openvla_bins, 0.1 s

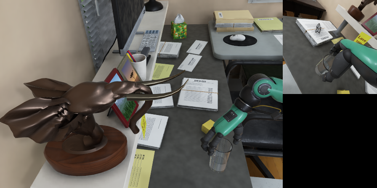R 314 199 856, 8 78 61, -94 26 -20, 99, tips 21 -2 153, 30 117 155, 6 118 154. Camera 844, -8 -79 -61

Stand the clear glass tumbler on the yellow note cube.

128 131 130 128 128 128 210 128 128 128 128 128 128 128 128 128
